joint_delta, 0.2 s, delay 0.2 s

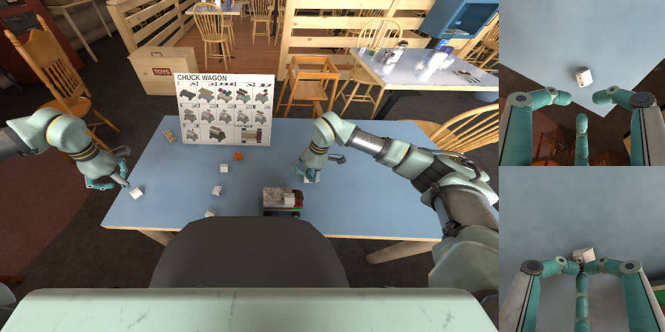R joints 66 43 -74 102 -144 113 64, 486 -228 742, 0 0 -100, -72 70 0, 9, tips 0 -13 132, 11 6 133, -11 6 133. L joints 105 75 -117 109 -118 92 -113, 408 442 803, 0 0 -100, -48 -87 0, 35, tips 0 26 133, 21 -12 132, -22 -13 133. Torso joints 262. Base. Head 0 52. Camera 101 1 1291, 62 0 -79, 0 -100 0

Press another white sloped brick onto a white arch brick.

R497499500499499497501501t500500500i501500500m500500500 L500500500500500500500499t500500500i500499500m500500500 B500500500 E501500
